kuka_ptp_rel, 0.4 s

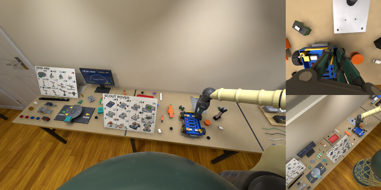R joints 99 77 46 104 84 56 -115, 578 -570 854, -1 2 -100, -60 -80 -1, 14. Torso joints 818. Base. Camera 128 -24 1666, 66 -11 -74, -18 -98 -1

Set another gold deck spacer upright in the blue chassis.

PTP_REL {A1 0.24, A2 0.04, A3 -0.05, A4 0.54, A5 -0.70, A6 0.50, A7 0.82}
